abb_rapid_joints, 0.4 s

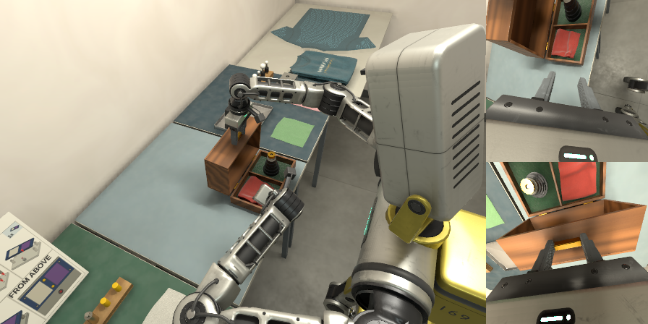R joints 88 37 -75 68 -99 97 29, 574 -260 221, 10 0 -99, -3 100 0, 50. L joints 80 21 -84 126 51 -78 10, 370 -65 195, 43 -44 -79, -88 -2 -47, 44. Torso joints 469. Base. Camera 159 388 910, 36 -58 -73, -88 -47 -6
T_ROB_R: MoveAbsJ [88.3,37.1,-75.4,68.4,-99.3,96.8,28.5], vmax, fine, tool0;
T_ROB_R: g_MoveTo 50.0;
T_ROB_L: MoveAbsJ [79.5,20.7,-83.7,125.7,51.1,-77.7,9.8], vmax, fine, tool0;
T_ROB_L: g_MoveTo 44.2;
Set_torso [469.1];
Set_base [0.0,0.0,0.0];

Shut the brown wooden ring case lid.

T_ROB_R: MoveAbsJ [86.3,45.9,-74.2,85.9,-99.8,95.2,36.8], vmax, fine, tool0;
T_ROB_R: g_MoveTo 46.2;
T_ROB_L: MoveAbsJ [79.5,20.7,-83.7,125.8,51.1,-77.7,9.9], vmax, fine, tool0;
T_ROB_L: g_MoveTo 44.6;
